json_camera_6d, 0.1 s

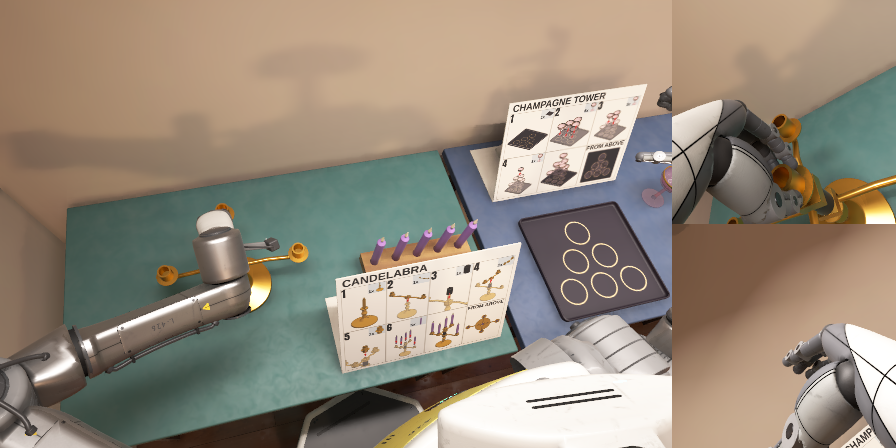R 556 -169 762, -87 -41 27, 46 -88 14, 104, tips 9 -10 133, 25 112 135, 7 113 135, -11 113 131. L -226 46 932, -7 46 89, 39 83 -40, 21, tips 16 -32 134, 26 -68 135, 6 -71 134, -11 -43 67. Base. Camera 1123, 7 -45 -89
{"right": {"position": [0.556, -0.169, 0.762], "rotation": [-0.178, -0.243, -0.953, 0.459, -0.878, 0.138], "gripper": 0.104, "thumb": [0.009, -0.010, 0.133], "index": [0.025, 0.112, 0.135], "middle": [0.007, 0.113, 0.135], "ring": [-0.011, 0.113, 0.131]}, "left": {"position": [-0.226, 0.046, 0.932], "rotation": [0.916, -0.321, 0.241, 0.395, 0.828, -0.398], "gripper": 0.021, "thumb": [0.016, -0.032, 0.134], "index": [0.026, -0.068, 0.135], "middle": [0.006, -0.071, 0.134], "ring": [-0.011, -0.043, 0.067]}, "base": [0.000, 0.000, 0.000]}

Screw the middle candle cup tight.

{"right": {"position": [0.556, -0.169, 0.762], "rotation": [-0.179, -0.243, -0.953, 0.459, -0.877, 0.138], "gripper": 0.104, "thumb": [0.009, -0.010, 0.133], "index": [0.025, 0.112, 0.135], "middle": [0.007, 0.113, 0.135], "ring": [-0.011, 0.113, 0.131]}, "left": {"position": [-0.227, 0.046, 0.931], "rotation": [0.994, 0.109, 0.022, -0.087, 0.885, -0.456], "gripper": 0.006, "thumb": [0.016, -0.044, 0.130], "index": [0.025, -0.062, 0.133], "middle": [0.006, -0.066, 0.133], "ring": [-0.011, -0.044, 0.064]}, "base": [0.000, 0.000, 0.000]}
